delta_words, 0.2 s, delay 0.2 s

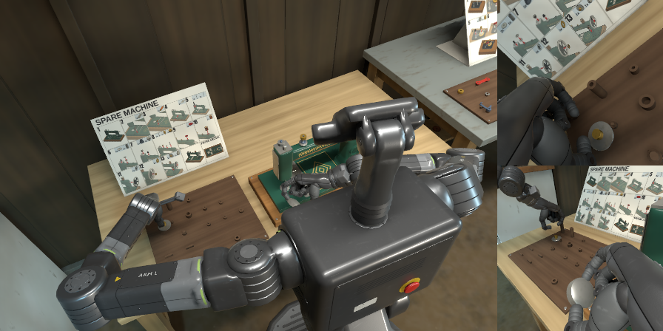R 55 891 624, -54 71 -45, -76 -19 62, 20, tips 16 23 107, 17 70 108, 7 45 63, -10 42 56, -22 41 51. L -373 979 663, 0 100 0, 37 0 -93, 15, tips 17 -26 106, 17 -69 107, 6 -43 74, -10 -40 66, -21 -39 60. Base. Camera 1036, -6 75 66, 100 8 0

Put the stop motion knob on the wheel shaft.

R right 76 up 16 away 19 tipnear 12 cw 6 tipleft 10 close 15t501508497i502490496m500499501r500500500l500500500 L right 0 close 1t500500500i500500500m500500500r500500499l500500499 B500500500
